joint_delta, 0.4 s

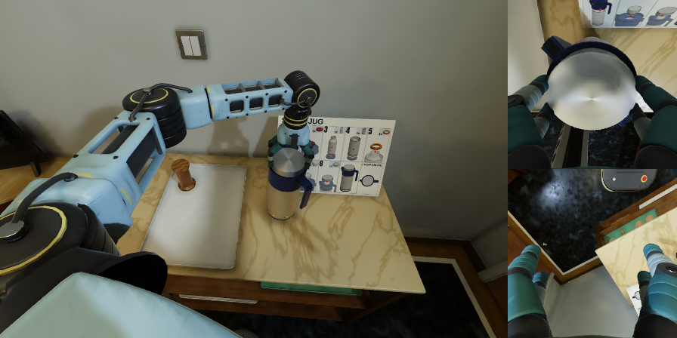R joints -8 115 21 125 118 -86 -50, 364 -303 419, 0 0 -100, 0 100 0, 112, tips 19 -66 131, 19 66 131, -19 66 131, -19 -66 131. L joints 82 39 -85 77 -96 89 -22, 556 215 268, 0 0 -100, 49 -87 0, 89, tips 19 52 131, 19 -53 131, -19 -53 131, -19 52 132. Torso joints 800. Base. Head 34 48. Camera 117 43 738, 55 38 -74, 56 -83 0

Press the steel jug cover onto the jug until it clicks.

R490508505492504504496500 L491493496486496489493485t500472499i502545495m502545495r502457495 B500500500
